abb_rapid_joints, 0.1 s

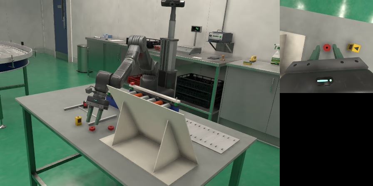R joints -28 66 42 -7 48 16, 801 303 51, 40 11 -91, 28 -96 0, 43. Torso joints 456. Base. Camera 1420 1218 569, -68 -66 -31, -71 71 6
MoveAbsJ [-28.3,66.0,41.9,-7.1,48.0,15.8], vmax, fine, tool0;
g_MoveTo 43.3;
Set_torso [455.5];
Set_base [0.0,0.0,0.0];

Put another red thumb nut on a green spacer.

MoveAbsJ [-28.3,66.2,42.1,-7.2,47.5,16.1], vmax, fine, tool0;
